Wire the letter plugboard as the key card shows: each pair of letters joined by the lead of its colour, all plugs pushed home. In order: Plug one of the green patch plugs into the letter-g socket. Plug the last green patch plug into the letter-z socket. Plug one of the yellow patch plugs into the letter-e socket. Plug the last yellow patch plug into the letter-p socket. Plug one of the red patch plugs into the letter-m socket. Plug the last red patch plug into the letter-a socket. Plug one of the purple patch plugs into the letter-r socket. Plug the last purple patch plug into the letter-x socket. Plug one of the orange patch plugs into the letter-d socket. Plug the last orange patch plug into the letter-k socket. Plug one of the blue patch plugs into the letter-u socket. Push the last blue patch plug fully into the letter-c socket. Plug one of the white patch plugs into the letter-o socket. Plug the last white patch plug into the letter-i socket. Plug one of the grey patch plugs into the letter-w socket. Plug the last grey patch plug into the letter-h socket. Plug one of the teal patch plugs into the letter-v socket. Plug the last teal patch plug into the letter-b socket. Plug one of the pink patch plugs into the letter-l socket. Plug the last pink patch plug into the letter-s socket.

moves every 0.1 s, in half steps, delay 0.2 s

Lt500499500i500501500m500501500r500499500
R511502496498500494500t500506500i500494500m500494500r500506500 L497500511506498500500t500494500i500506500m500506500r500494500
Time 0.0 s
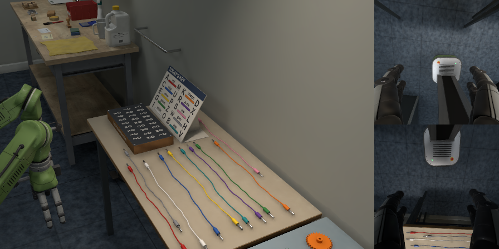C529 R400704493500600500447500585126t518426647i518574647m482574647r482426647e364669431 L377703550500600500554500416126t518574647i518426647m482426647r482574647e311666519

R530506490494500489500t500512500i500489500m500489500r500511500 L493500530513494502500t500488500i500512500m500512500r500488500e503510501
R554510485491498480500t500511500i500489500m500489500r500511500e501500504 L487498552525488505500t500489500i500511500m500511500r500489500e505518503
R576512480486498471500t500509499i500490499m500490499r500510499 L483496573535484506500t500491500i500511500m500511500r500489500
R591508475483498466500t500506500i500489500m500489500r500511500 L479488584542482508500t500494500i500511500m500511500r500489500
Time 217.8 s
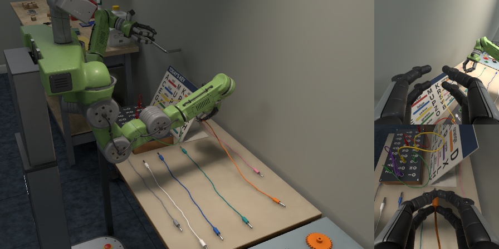C529 R515711655471581552588501548000t518497646i518507646m482505646r482488647e466681586 L456649737592529476475500403021t518518647i518482647m482481647r482519646e384677692

B445520500
B449519500
B457516500
B468512500
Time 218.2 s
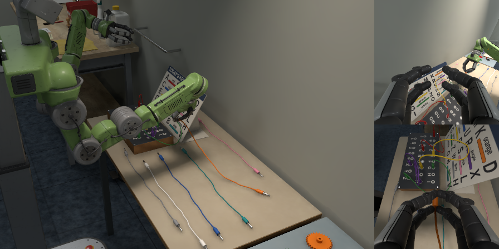C529 R486710652472581552588500548000t518497646i518507646m482505646r482488647e442681583 L426648733593528476475500403021t518518647i518482647m482481647r482519646e360677689

B481507500
hold
hold
hold
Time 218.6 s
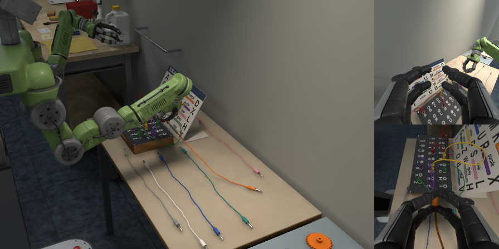C529 R479710651472581552588500548000t518497646i518507646m482505646r482488647e433681582 L419648732593528476475500403021t518518647i518482647m482481647r482519646e351678688

hold
hold
hold
hold
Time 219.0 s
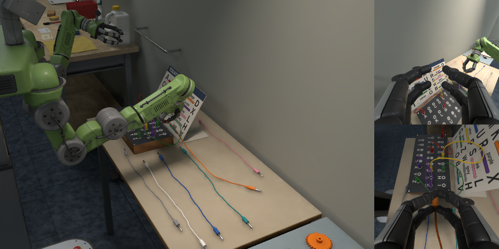C529 R480711651472581552588500548000t518497646i518507646m482505646r482488647e433681582 L421648733593529476475500403021t518518647i518482647m482481647r482519646e351677688

hold
hold
hold
hold
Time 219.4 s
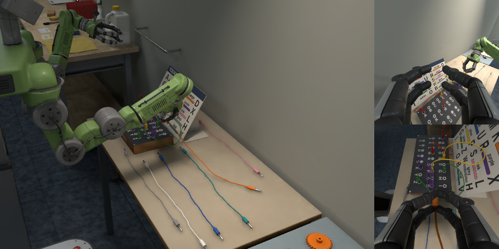C529 R480711651472581552588500548000t518497646i518507646m482505646r482488647e433681582 L420648733593529476475500403021t518518647i518482647m482481647r482519646e351677688

hold
R494494508 L512500511502494506500e510500512
R491492524497496499500 L529504526504488511500
R488488548492490496500 L549510541504480520500
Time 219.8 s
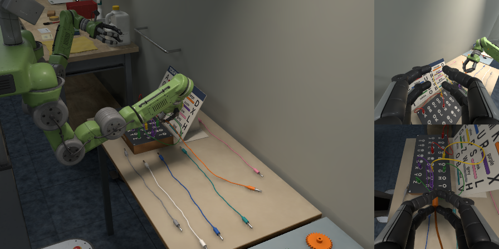C529 R479710652472581552588500548000t518497646i518507646m482505646r482488647e433681583 L421648734593530477476500403021t518518647i518482647m482481647r482519646e351677689

R484484568489482491500 L561516552504470526500
R475484581481470485500 L561518552503464524500
R468484586477460480500 L552516546502466518500
R465482582475454474500 L540510533502472512500
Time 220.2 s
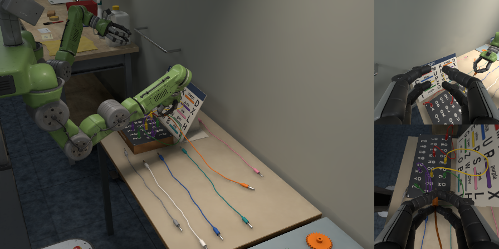C529 R476708665470587539580501560000t518497646i518507646m482505646r482488647e436674595 L433652745589545495494500400021t518518647i518482647m482482647r482519646e359674692

R467486574476454472500 L526506521502482508500
R469488567480454469500 L511502509501490504500
R469490560483454468500
R469490556485454467500
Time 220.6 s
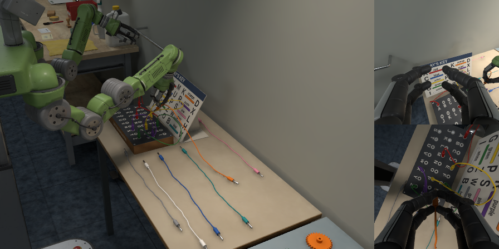C529 R470706682478597513555501583000t518497646i518507646m482505646r482488647e435662615 L439655751586551507508500400021t518518647i518482647m482482647r482519646e363673693

R469490554489454466500
R469490554491454465500e459508555 Le507522517
R470492551495454466500e454514548 Le507522517
R470492550497452465500
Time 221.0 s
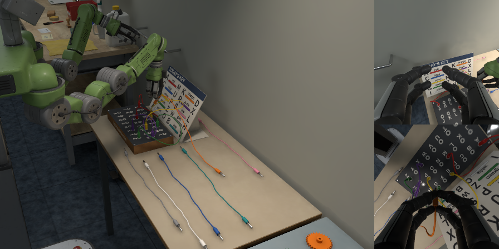C529 R464704694500600500524501597000t518497646i518507646m482505646r482489647e427659628 L439655751585551508509500400021t518518647i518482647m482482647r482519646e363674694

R469494548499452465500
R467496548504452465500
R467504548507452468500
R465520549507450470500
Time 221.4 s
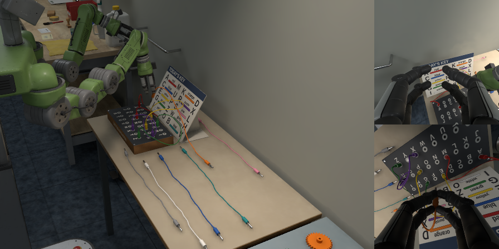C529 R459703706524597503489500599000t518497646i518507646m482505646r482489646e417664634 L439655751585551508509500400021t518518647i518482647m482482647r482519646e364675694

R465540547508454472500
R471560534507466481500
R483568518505480490500
R493558504
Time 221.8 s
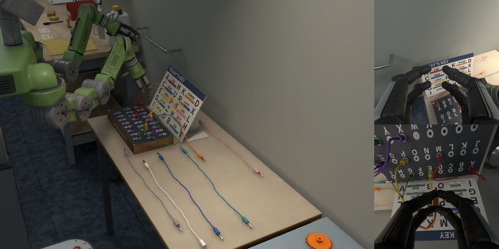C529 R452711716538591517458501591000t518497646i518507646m482505646r482489646e409677635 L439655751585551507509500400021t518518647i518482647m482482647r482519646e364675694

R497540497504498499500
R499518496
R499506496
hold
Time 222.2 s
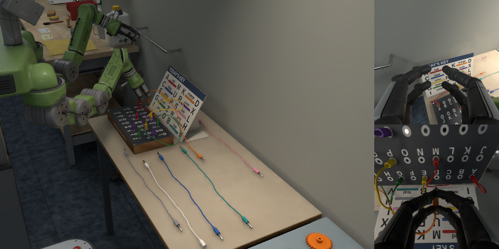C529 R452720717539590520455500589000t518497646i518507646m482505646r482489646e408684633 L439655751585551507509500400021t518518647i518482647m482482647r482519646e364675694

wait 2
Rt500498498i500502499
Rt500494500i500504500m500487494r500514494
Rt500493500i500505500
Rt500492501i500506501
